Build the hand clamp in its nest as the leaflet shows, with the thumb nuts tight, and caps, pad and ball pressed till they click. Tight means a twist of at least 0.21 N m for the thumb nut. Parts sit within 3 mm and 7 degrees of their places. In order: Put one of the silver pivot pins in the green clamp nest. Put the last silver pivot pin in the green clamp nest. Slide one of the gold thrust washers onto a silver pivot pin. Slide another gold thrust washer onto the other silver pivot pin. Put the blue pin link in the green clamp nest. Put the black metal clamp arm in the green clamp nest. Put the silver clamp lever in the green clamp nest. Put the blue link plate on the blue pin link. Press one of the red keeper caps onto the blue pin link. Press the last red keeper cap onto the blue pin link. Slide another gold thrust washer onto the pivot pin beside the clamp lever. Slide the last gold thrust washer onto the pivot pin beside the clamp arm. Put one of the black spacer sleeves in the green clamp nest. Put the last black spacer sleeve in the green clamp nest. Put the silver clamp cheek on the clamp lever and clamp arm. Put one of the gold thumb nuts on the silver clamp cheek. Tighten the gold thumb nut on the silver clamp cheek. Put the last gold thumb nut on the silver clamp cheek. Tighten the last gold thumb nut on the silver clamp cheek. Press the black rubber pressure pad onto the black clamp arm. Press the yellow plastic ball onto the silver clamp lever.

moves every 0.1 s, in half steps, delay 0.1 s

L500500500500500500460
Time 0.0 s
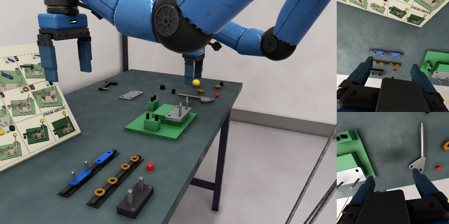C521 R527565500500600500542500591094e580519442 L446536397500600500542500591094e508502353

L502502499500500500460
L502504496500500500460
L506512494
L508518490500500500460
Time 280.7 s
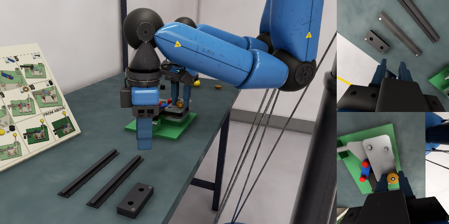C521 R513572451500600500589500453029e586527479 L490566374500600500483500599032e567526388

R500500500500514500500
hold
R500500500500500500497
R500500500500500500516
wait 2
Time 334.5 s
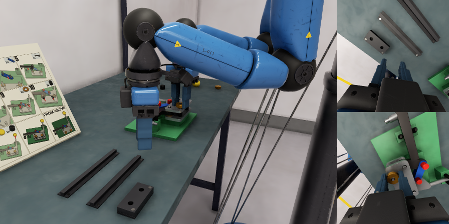C521 R513573451500600501418500558028e587527479 L490566374500600500483500599032e567526388

R500498500501570502497
R500498500501576502497
R500498500498578501497
R500500500500578500497
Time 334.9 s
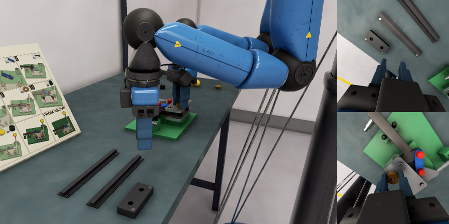C521 R513573451500600501447499584028e587527479 L490566374500600500483500599032e567526388

R500500500500578500497
R500500500500578500497
R500500500500578500497
R500500500500578500497
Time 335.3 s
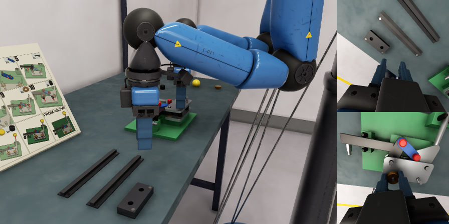C521 R513573451500600501511499599028e586527479 L490566374500600500483500599032e567526388

R500500500500578500497
R500500500500578500497
R500500500500578500497
R500500500500578500497
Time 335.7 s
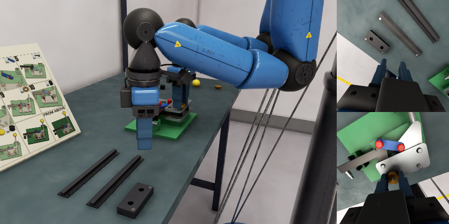C521 R513573451501600501565499576028e586527479 L490566374500600500483500599032e567526388

R500500500501580502497
R500500500501578502497
R500500500500578500497
R500500500500578500497
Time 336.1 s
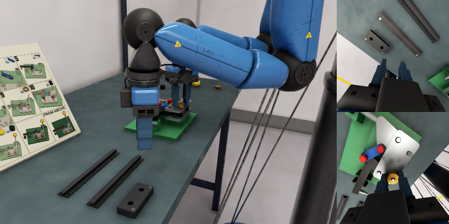C521 R513573451500600501597499526028e586527479 L490566374500600500483500599032e567526388

R500500500500578500497
R500500500500578500497
R500500500500578500497
R500500500500560500497
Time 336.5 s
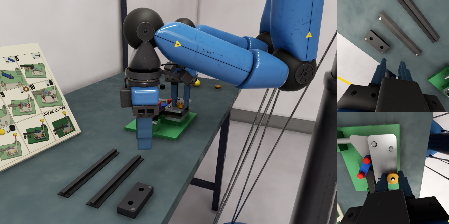C521 R513573451501600500594499467028e586527479 L490566374500600500483500599032e567526388

R500500500500530500500
hold
hold
R500500500500502500516
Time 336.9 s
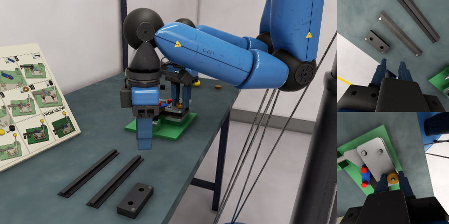C521 R513573451501600500582499443029e586527479 L490566374500600500483500599032e567526388

hold
hold
hold
hold
hold
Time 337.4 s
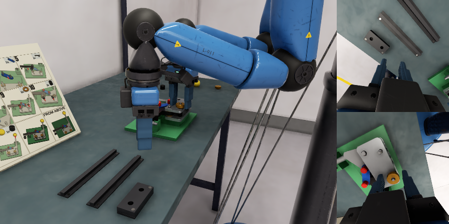C521 R513573451501600500582499442045e586527479 L490566374500600500483500599032e567526388

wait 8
R500498500500500500497
hold
hold
hold
R500500500500500500497
hold
R501500502500500500497
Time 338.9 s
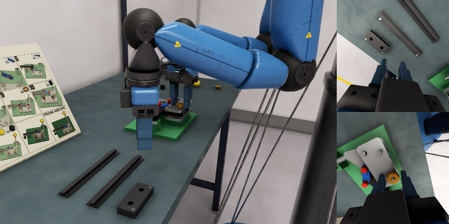C521 R513573451501600500582499442039e586527479 L490566374500600500483500599032e567526388

hold
R500500500500500500497
hold
R500500500500500500497
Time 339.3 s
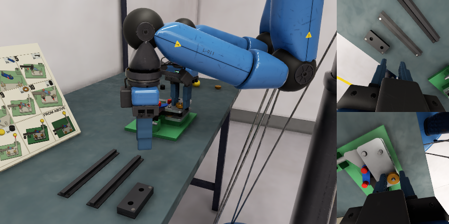C521 R513573451501600500582499442033e586527479 L490566374500600500483500599032e567526388

hold
R500500500501500502497
hold
R500500500500500500497
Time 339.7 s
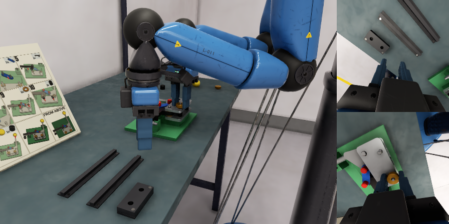C521 R513573451501600500582500442030e586527479 L490566374500600500483500599032e567526388

R500498500500500500497
R500498500500500500497
R500498500500500500497
R500498500500500500497
R500498500500500500497
R500498500500500500497
R500498500500500500497
R500498500500500500497
R500498500500500500497
R500498500500500500497
R500498500500500500497
R500498500500500500497
R500498500500500500497
R500498500500500500497
R500498500500500500497
R500498500500500500497
R500498500500500500497
R500500500500500500516
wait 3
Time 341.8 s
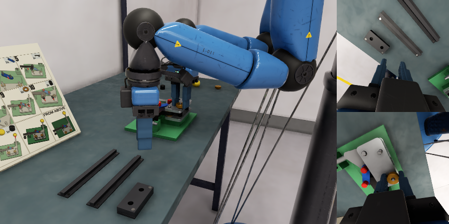C521 R513573451501600500582500442029e586527479 L490566374500600500483500599032e567526388

hold
hold
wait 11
R500498500500486500500
R500498500500462500500
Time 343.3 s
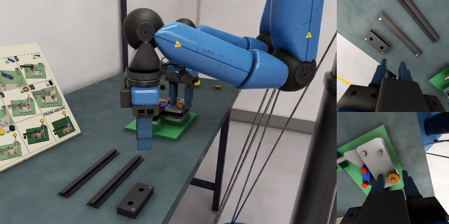C521 R513573451501600500582500442045e586527479 L490566374500600500483500599032e567526388

R500500500500444500500
R500500500500440500500
R500500500500440500500
R500500500500440500500
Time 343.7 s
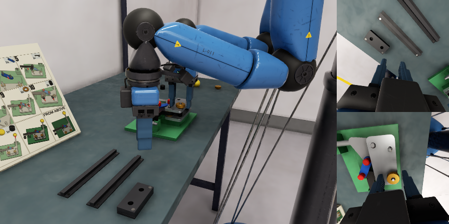C521 R513573451501600501597500476045e586527479 L490566374500600500483500599032e567526388

R500500500500440500500
R502500499499440498500
R503500501499440498500
R500498500498440501500
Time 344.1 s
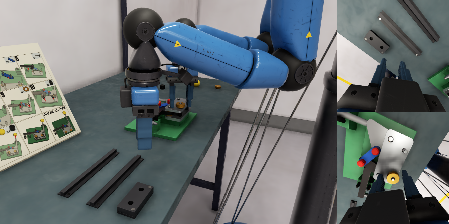C521 R513573451501600501598499522045e586527479 L490566374500600500483500599032e567526388

R500498500498440501500
R500500500500440500500
R500500500500438500500
R498500501500438500500
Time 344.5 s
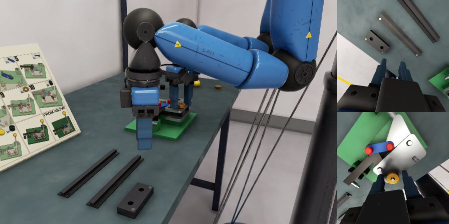C521 R513573451500600500578500563045e587527480 L490566374500600500483500599032e567526388

R498500501500440500500
R500498500500440500500
R502498499500440500500
R502500499500440500500
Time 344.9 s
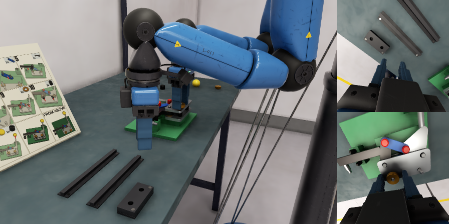C521 R513573451500600500540500591045e587527479 L490566374500600500483500599032e567526388

R500500500500440500500
R500500500500440500500
R500500500500440500500
R500500500499440498500
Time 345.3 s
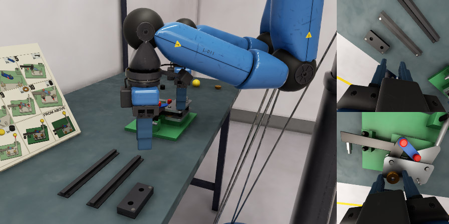C521 R513573451500600500495500600045e587527480 L490566374500600500483500599032e567526388

R500500500499440498500
R500498500500440500500
R501500502500440500500
R501500502500440500500
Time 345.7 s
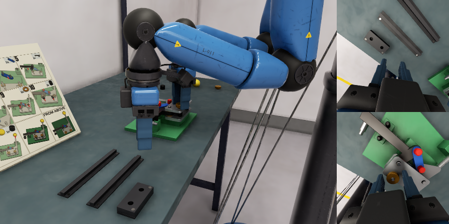C521 R513573451501600500451501587045e586527479 L490566374500600500483500599032e567526388

R500500500500440500500
R500498500500454500500
R500500500500478500500
R500500500
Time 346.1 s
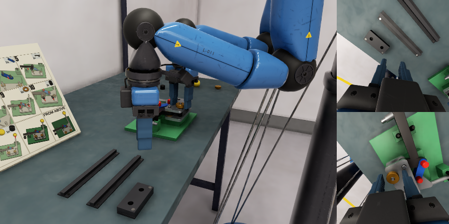C521 R513573452501600500420501560045e586527479 L490566374500600500483500599032e567526388

hold
hold
R502500499
hold
hold
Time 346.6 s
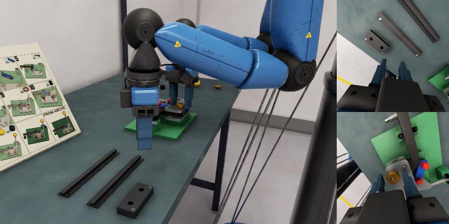C521 R513573451501600500418501558045e586527479 L490566374500600500483500599032e567526388

hold
R500498500500500500497
R500498500500500500497
hold
R500500500500500500497
hold
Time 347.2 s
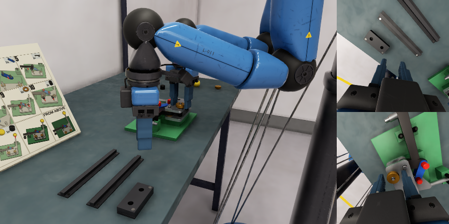C521 R513573451501600500418501558039e587527479 L490566374500600500483500599032e567526388

R500500500498500501497
hold
R500500500500500500497
hold
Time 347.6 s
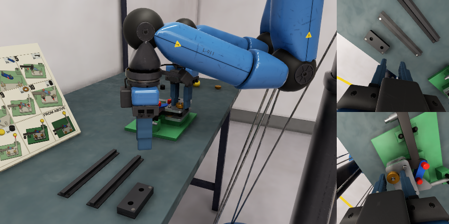C521 R513573451500600499418501558033e587527480 L490566374500600500483500599032e567526388

R500500500500500500497
hold
R501498502500500500497
hold
R500498500500500500497
R500498500500500500497
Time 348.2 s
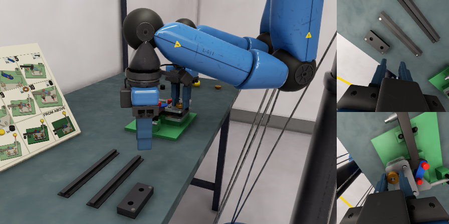C521 R513573451501600499418501558029e587527480 L490566374500600500483500599032e567526388

R500498500500500500497
R500498500500500500497
R500498500500500500497
R500498500500500500497
R500498500500500500497
R500498500500500500497
R500498500500500500497
R500498500500500500497
R500498500500500500497
R500498500500500500497
R500498500500500500497
R500498500500500500497
R500498500500500500497
hold
R500498500500500500497
R500498500500500500497
R500498500500500500497
R500498500500500500497
R500498500500500500497
R500498500500500500497
R500498500500506500497
R500498500500518500497
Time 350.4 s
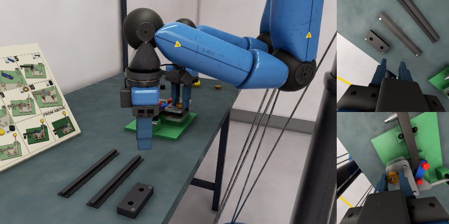C521 R513573451501600499419501558029e587527480 L490566374500600500483500599032e567526388

R501498502500528500500
R501500502500528500500
R500500500500520500500
R500500500500512500500
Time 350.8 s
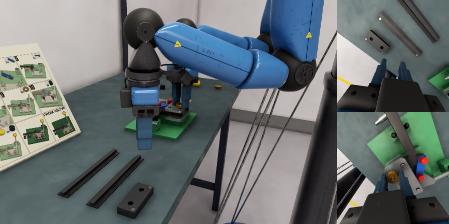C521 R513573452500600499430501571030e587527480 L490566374500600500483500599032e567526388

R500500500500510500500
R500500500500512500500
R500500500502512499500
R500500500502510499500
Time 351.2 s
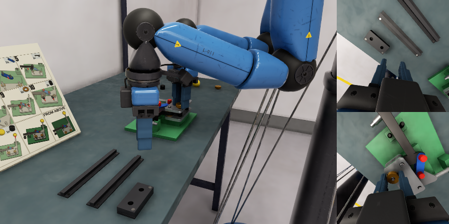C521 R513573451500600499436501577030e587527480 L490566374500600500483500599032e567526388

R500500500500510500500
R500500500500510500500
R500500500500516500500
R500500500500524500500
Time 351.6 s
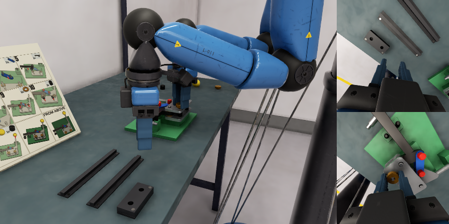C521 R513573451501600500443500582029e587527479 L490566374500600500483500599032e567526388

R500500500500528500500
R500500500500530500497
R500500500500530500497
R501500502500530500497
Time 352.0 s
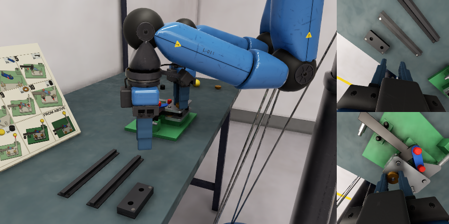C521 R513573451500600500459500591028e587527479 L490566374500600500483500599032e567526388

R501498502500530500500
R500498500500532500500
R498500501500532500500
R500500500500526500500
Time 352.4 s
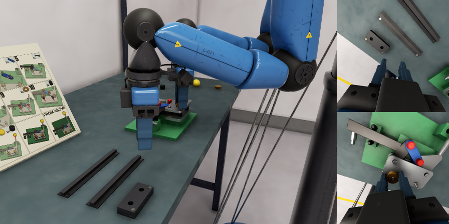C521 R513573451500600500484500599030e587527480 L490566374500600500483500599032e567526388

R500500500500518500500
R500500500500514500506
R500500500500512500500
R500500500500510500500
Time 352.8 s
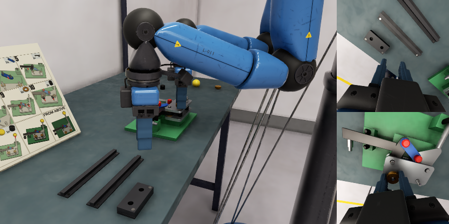C521 R513573451500600500497500600030e587527479 L490566374500600500483500599032e567526388

R500500500500510500500
R500500500500512500500
R500500500500512500500
R502500499500510500500
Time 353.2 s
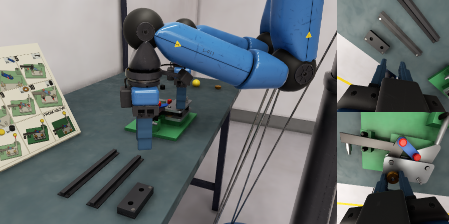C521 R513573451500600500505500600030e587527479 L490566374500600500483500599032e567526388

R502500499500508500500
hold
hold
R500500500500506500500
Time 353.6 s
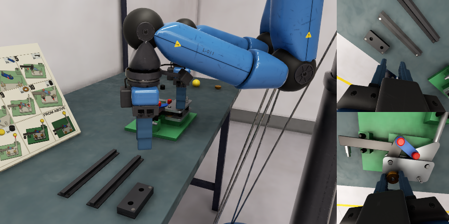C521 R513573451500600500509500600029e587527480 L490566374500600500483500599032e567526388

R500500500500532500500
R500500500500558500500
R500500500500570500500
R500498500500572500506
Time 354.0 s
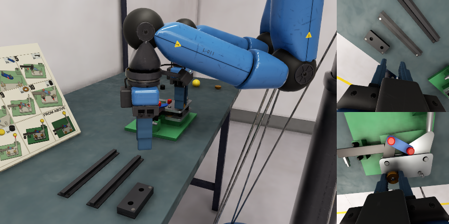C521 R513573451500600500538500592028e587527479 L490566374500600500483500599032e567526388

R500498500500574500500
R500500500500572500506
R500500500502554499500
R502500499502534499506
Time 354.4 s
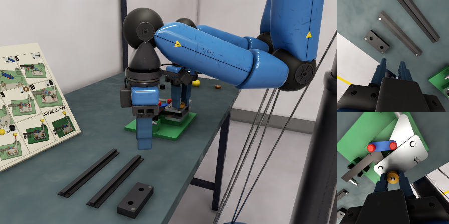C521 R513573451500600500579500561030e587527479 L490566374500600500483500599032e567526388

R502500499500526500500
R500500500500524500500
R501500502500524500506
R501500502500524500500
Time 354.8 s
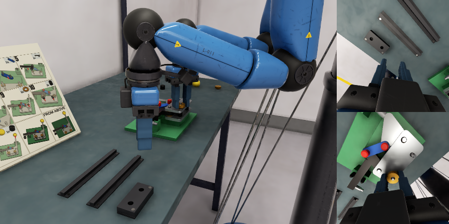C521 R513573451500600500590500543028e587527479 L490566374500600500483500599032e567526388

R501500502502524499500
R501500502502524499500
R502500499500528500500
R502500499500546500500
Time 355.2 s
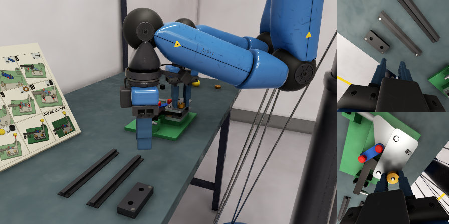C521 R513573451500600500596500526029e586527479 L490566374500600500483500599032e567526388

R500500500502564499500
R501500502502570499506
R501498502500554500500
R500498500500534500500
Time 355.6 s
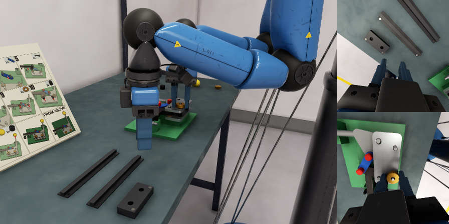C521 R513573451500600500598500482030e586527479 L490566374500600500483500599032e567526388

R502500499502526499500
R502500499500524500500
R500500500500524500506
R500500500500524500500
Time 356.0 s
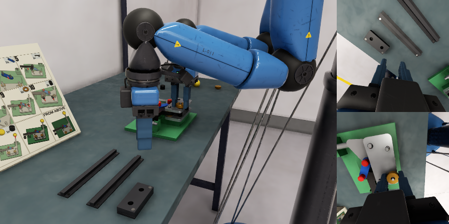C521 R513573451500600500592500462028e586527479 L490566374500600500483500599032e567526388

R500500500500524500500
R500498500500524500500
R500498500500524500500
R500500500500516500500
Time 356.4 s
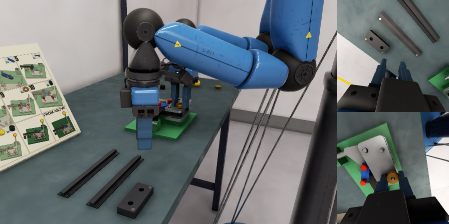C521 R513573451500600501584500446029e586527479 L490566374500600500483500599032e567526388

R502500499500506500506
hold
hold
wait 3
R500500500500500500516
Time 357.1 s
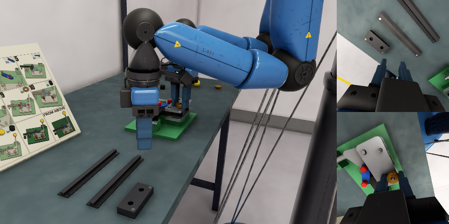C521 R513573451500600501582500443029e586527479 L490566374500600500483500599032e567526388

hold
R500498500
hold
hold
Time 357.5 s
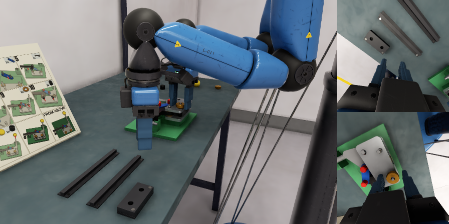C521 R513573451500600501582500443045e586527479 L490566374500600500483500599032e567526388

hold
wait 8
R500500500500486500500
R500500500500462500500
R500500500500444500500
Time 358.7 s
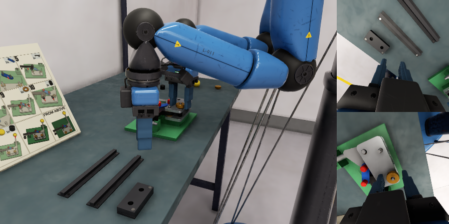C521 R513573451500600501584500446045e586527479 L490566374500600500483500599032e567526388

R501500502500440500500
R501500502500440500500
R501498502500440500500
R500498500500440500500
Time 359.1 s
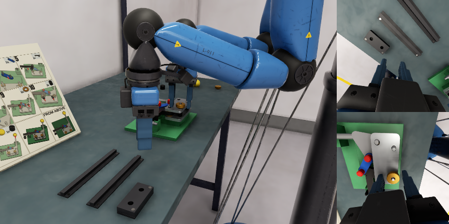C521 R513573451500600501599500488045e586527479 L490566374500600500483500599032e567526388

R500500500499440498500
R500500500499440498500
R498500501498440501500
R500500500498440501500
